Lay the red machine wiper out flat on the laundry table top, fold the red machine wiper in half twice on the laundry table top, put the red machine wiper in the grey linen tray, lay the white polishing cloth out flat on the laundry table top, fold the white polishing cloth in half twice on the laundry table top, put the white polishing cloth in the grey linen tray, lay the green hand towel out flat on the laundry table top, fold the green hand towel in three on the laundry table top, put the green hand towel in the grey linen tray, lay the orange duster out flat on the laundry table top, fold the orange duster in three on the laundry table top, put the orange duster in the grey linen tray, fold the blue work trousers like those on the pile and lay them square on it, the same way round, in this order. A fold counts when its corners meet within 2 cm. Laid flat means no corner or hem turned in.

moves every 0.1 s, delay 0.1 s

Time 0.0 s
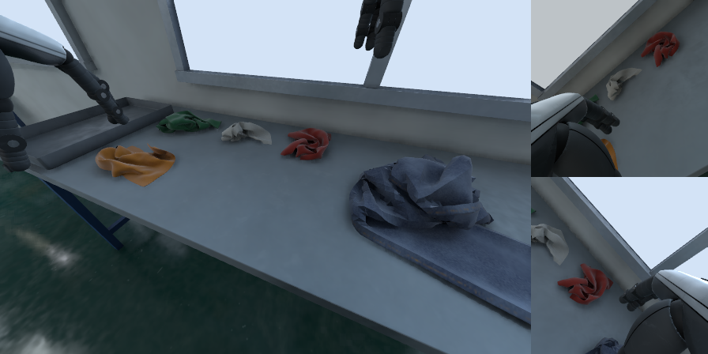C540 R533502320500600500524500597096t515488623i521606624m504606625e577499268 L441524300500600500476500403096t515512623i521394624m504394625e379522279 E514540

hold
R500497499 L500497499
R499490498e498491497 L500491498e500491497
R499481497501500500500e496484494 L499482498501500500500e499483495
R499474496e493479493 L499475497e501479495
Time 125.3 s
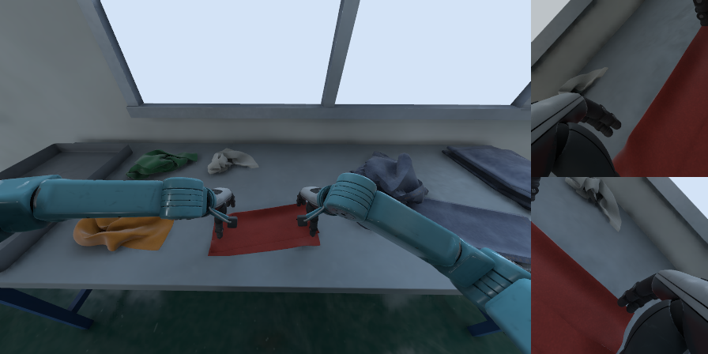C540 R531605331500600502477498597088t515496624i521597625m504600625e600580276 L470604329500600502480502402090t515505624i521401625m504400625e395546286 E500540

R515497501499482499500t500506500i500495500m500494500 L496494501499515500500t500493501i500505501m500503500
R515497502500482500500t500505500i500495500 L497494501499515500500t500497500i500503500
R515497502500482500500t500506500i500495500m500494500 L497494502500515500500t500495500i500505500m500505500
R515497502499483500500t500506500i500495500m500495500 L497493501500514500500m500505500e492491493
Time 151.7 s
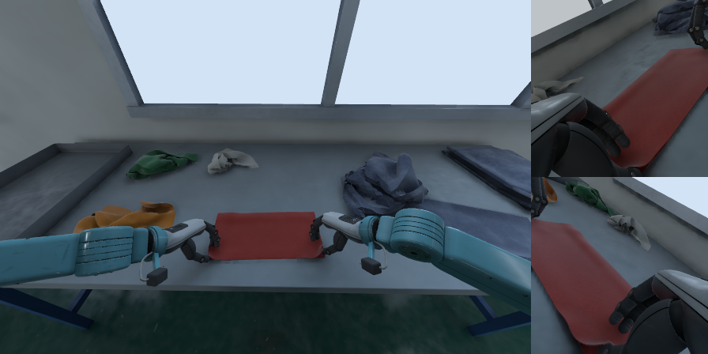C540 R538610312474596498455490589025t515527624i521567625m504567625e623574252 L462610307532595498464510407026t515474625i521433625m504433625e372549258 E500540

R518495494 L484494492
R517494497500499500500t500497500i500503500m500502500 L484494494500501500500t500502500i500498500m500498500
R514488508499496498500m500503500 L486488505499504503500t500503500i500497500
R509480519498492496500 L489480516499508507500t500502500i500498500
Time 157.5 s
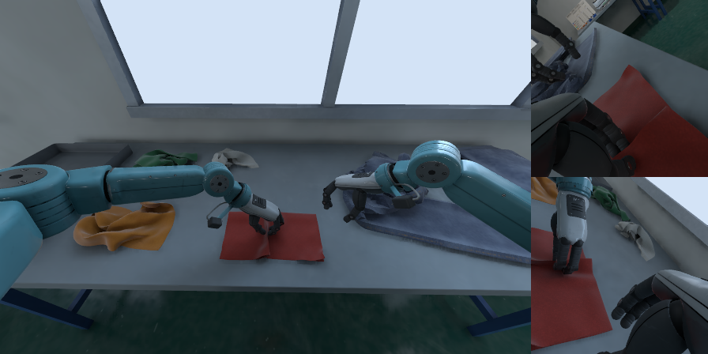C540 R548592326487598488436500577042t515519624i521575625m504575625e620564265 L500612323503600500400503497006t516460621i520441623m504437624e412549295 E500540

Lt501491497i500507498m500504499
Lt501487495i500510497m500506498
Lt502483493i500512496m500507498
L500501499500500499500t502483493i500512496
Lt502482492i499513495m500506498
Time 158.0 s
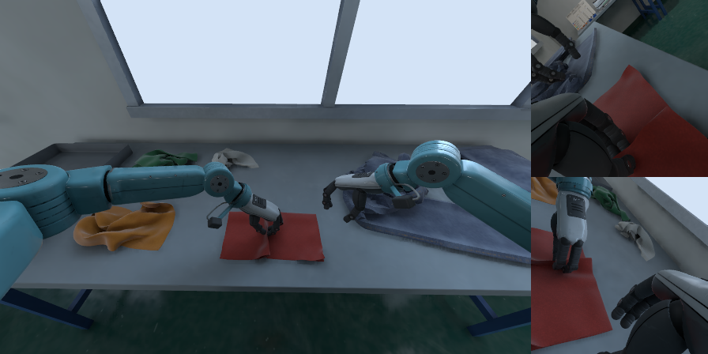C540 R548592326487598488436500577042t515519624i521575625m504575625e620564265 L500612323503600500400503497002t516459621i521443623m504441623e412549295 E500540

L499501500t502481492m500507498
Li499514495
Lm501507497
Lt502480491i500515494m501508497
Li500515494
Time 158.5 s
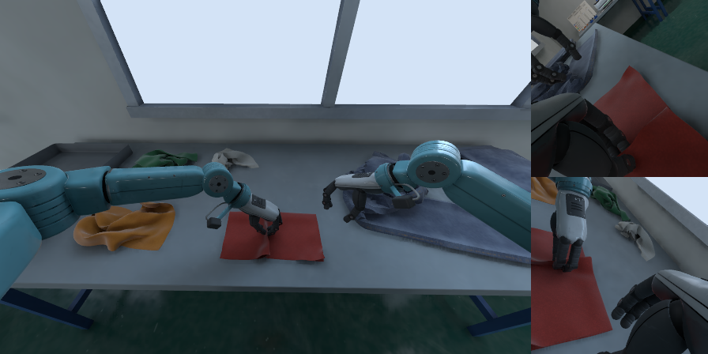C540 R548592326487598488436500577042t515519624i521575625m504575625e620564265 L500612323504600500400504497001t517459622i521444624m505443624e411550295 E500540

Lt502479491
Li499515494
Lm500508497
Lt502478490i499516493
Lm500509496
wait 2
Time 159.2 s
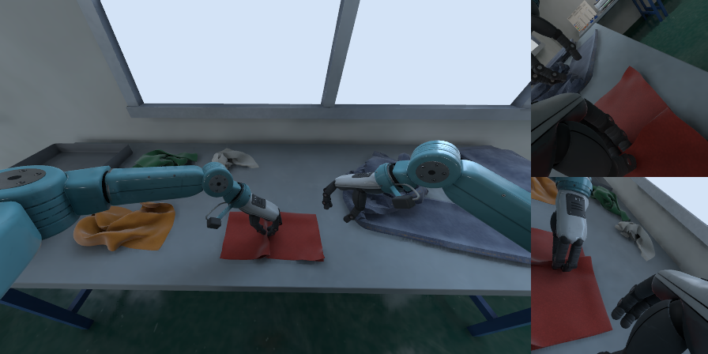C540 R548592326487598488436500577042t515519624i521575625m504575625e620564265 L500612323504600500400504497000t517459622i522444624m504443625e411549295 E500540

hold
L500496500
L500489500
L500485500i497516493
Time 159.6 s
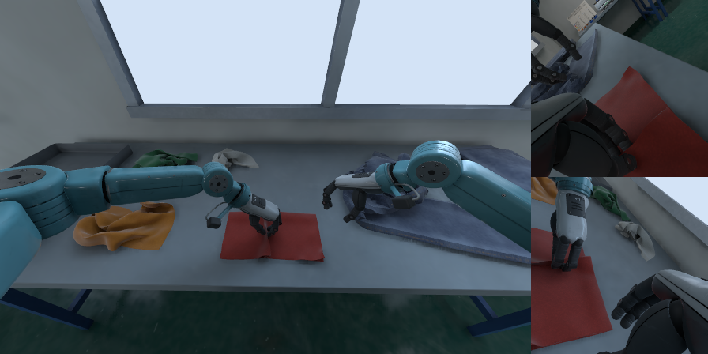C540 R548592326487598488436500577042t515519624i521575625m504575625e620564265 L500611323504600500400504497000t517459623i523444624m504443625e411549295 E500540

L501484500
L501484500
L500485500i500517493e499489500
L499491500i500517493
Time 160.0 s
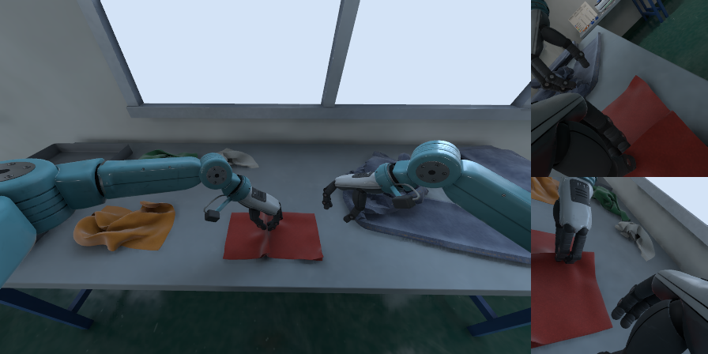C540 R548592326487598488436500577042t515519624i521575625m504575625e620564265 L500605323504600500400504497000t516459623i520444624m504444625e410546295 E500540

L500497500t502477489
Lm500509496
hold
hold
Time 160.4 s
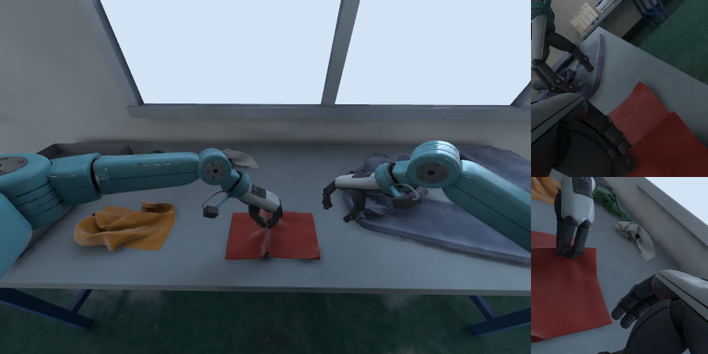C540 R548593326487598488436500577042t515519624i521575625m504575625e620564265 L500603323504600500400504497000t516459623i520445625m504444625e410544295 E500540

Lt503476489
Li500517492
hold
hold
